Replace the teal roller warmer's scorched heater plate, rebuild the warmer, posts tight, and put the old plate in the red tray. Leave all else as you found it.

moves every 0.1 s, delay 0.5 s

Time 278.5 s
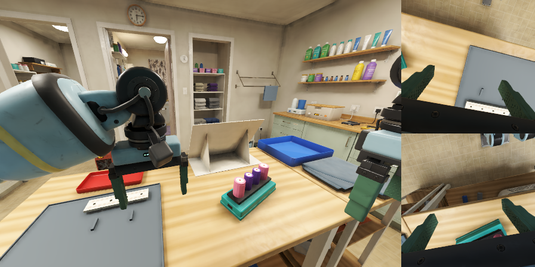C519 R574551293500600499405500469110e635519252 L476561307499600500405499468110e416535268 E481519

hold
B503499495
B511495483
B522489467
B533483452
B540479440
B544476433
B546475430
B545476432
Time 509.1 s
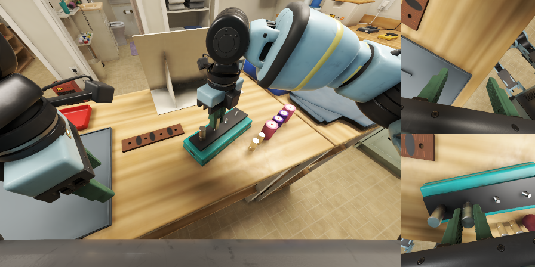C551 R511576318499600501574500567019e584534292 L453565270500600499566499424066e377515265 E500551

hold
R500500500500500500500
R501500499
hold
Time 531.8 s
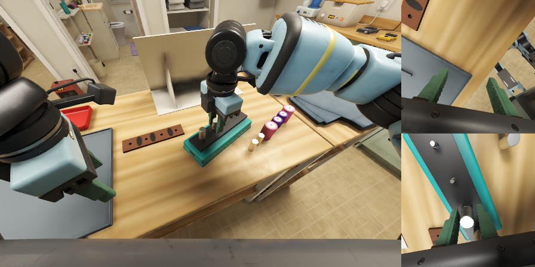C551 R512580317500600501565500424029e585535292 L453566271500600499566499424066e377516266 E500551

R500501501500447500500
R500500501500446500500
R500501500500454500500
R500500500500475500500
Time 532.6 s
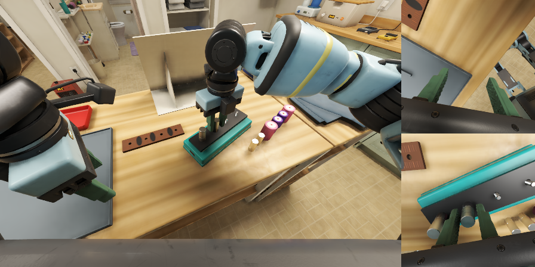C551 R512580318500600500582500557029e584537293 L453566271500600499566499424066e377516266 E500551

hold
hold
R499500499500509500500
R499500499500529500492e502495499
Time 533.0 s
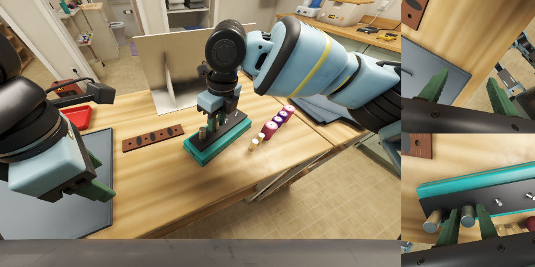C551 R512580318500600500574500568029e584538293 L453566271500600499566499424066e377516266 E500551

R500500499500545500500
R500500499500552500500
R500500499500554500500
R500500499500554500500e502495499
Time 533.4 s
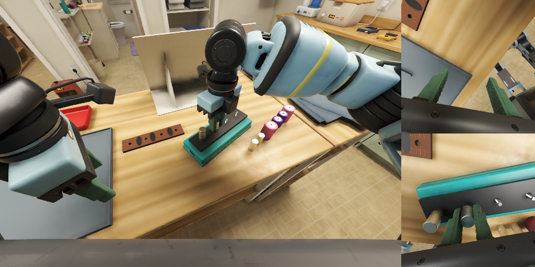C551 R512580318500600500574500567019e584538293 L453566271500600499566499424066e377516266 E500551

R501500499500553500500
R501500500500553500500
R501500500500554500500e502496499
R501500499500554500500
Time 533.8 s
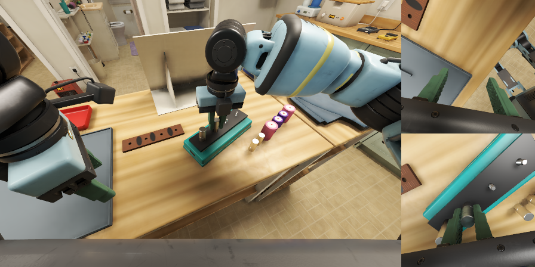C551 R512580318500600500600500508019e584536293 L453566271500600499566499424066e377516266 E500551

R501500499500554500500
R502500499500553500500e501494499
R502500499500553499500
R502500498500554499500
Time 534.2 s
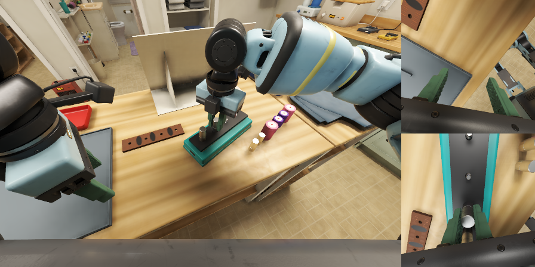C551 R512580317500600500575500434019e585535292 L453565270501600499566499424066e377515265 E500551

R502500498500554499500e500495500
R502500498500553500500
R502500497500553500500
R502500497499554499500e499494499
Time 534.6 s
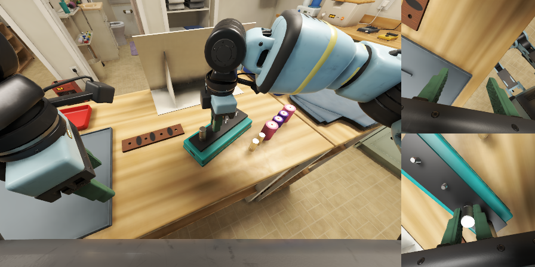C551 R512580317500600500506500400019e585533292 L453566270500600499566499424066e377516265 E500551

R502500497499554499500
R502500497499553500500e500494499
R501500496499553500500
R501500497499554500500e499493499
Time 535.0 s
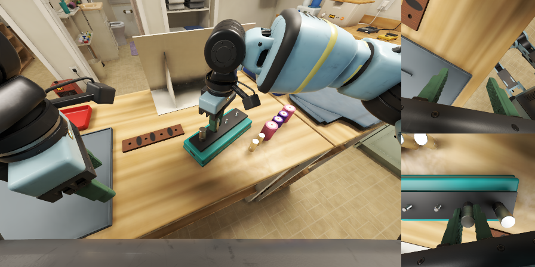C551 R512580317500600500433500426019e585531292 L453566270500600499566499424066e377516265 E500551

R501499498500555500500
R501499500500555499500
R502499501500555499500e500492498
R503499502500555500500
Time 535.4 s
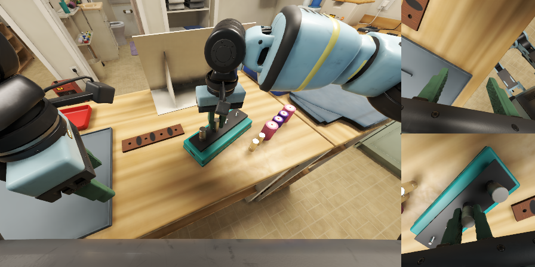C551 R512580317500600500400500494020e585529291 L453566270500600499566499424066e377516265 E500551

R503499500500547500500
R503499500499526499500
R503499499500509499500
hold
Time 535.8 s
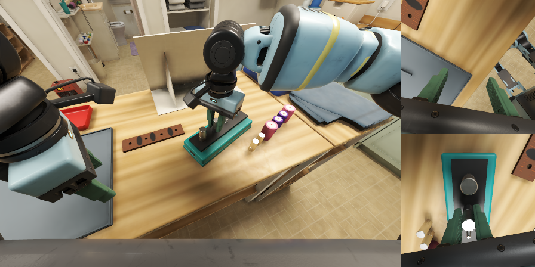C551 R511580316499600499425500567020e584527291 L453566271501600499566499424066e377516266 E500551

hold
R500500500500500500500
hold
hold
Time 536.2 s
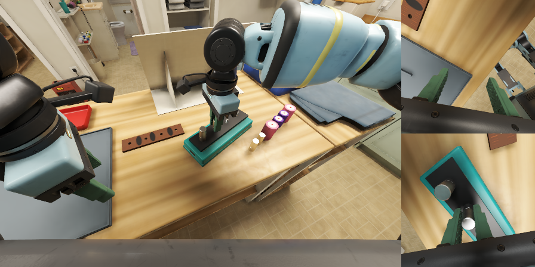C551 R511579317499600500469500595019e584524291 L453565270501600499566499424066e377515265 E500551

R501500499
R500500500
hold
hold
hold
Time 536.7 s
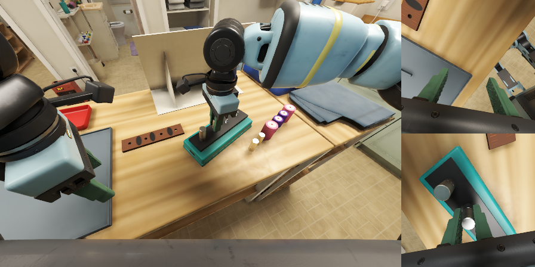C551 R511579317499600500469500595019e584525291 L453565270500600499566499424066e377515265 E500551

R500500500500500500515
R500500500500500500514
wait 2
R500499500
R501492499
R501483499
R504477498499493500500
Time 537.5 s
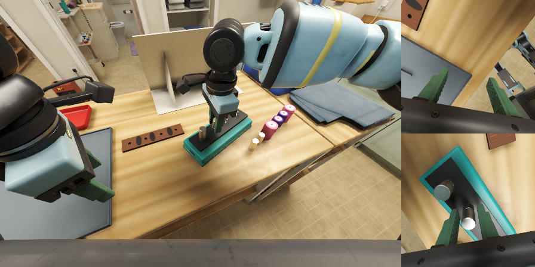C551 R511580317499600500469500595033e584525291 L453565270500600499566499424066e377515265 E500551

R507477497499484499504
R511485498500472500500
R514495497500463500500e512502497
R517501496500459500500e515503496
R517501496500458500500
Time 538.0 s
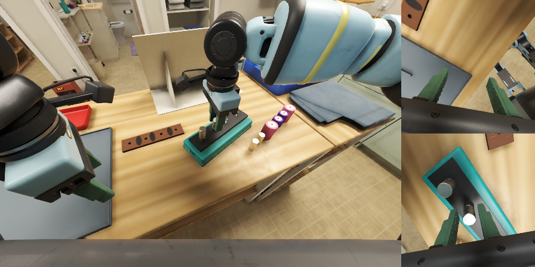C551 R511576317499600500469499595033e584523290 L453565270500600499566499424066e377515265 E500551

R516500496500458500500
R516499496500458500503
R516500495500457499500
R517500495500457499497
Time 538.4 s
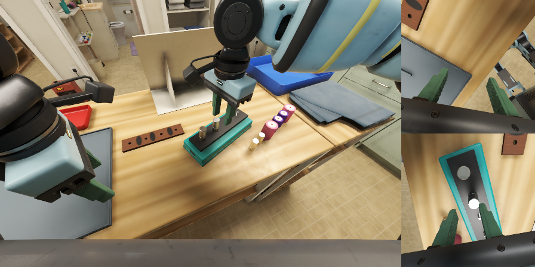C551 R515570315499600499436500577037e588522289 L453565270500600499566499424066e377515265 E500551

R517500496500458500500e515505494
R517500496500458500500e515503493
R517500496500458500500e513505494
R516500496500458500500e514508494
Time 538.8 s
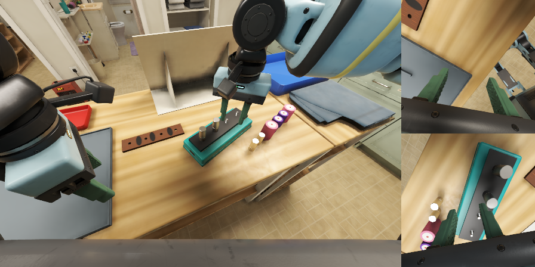C551 R523570313500600499402500518040e596526287 L453565270501600499566499424066e377515265 E500551

R515501496500457500500e512506494
R514503496500457499504e512506494
R513505496500458499500e511509495
R511507497500458500500e510509495
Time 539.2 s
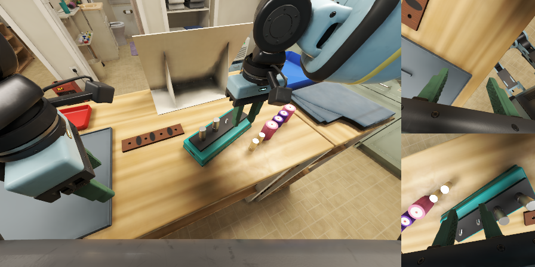C551 R531569311500600500410500456037e603528284 L453565270501600499566499424066e377515265 E500551

R509511497499458500497e508511496
R508512498500458500500e508511496
R506514499500457500500e506511497
R504516499500458500500e504510498
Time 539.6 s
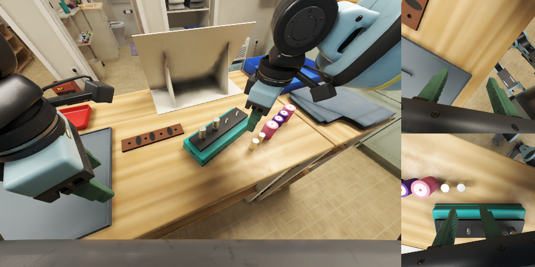C551 R538570309501600500453500412041e608531281 L453565270501600499566499424066e377515265 E500551

R503515499500461500500
R503514499500466500500
R501508500500479500500
R500502500501492500500
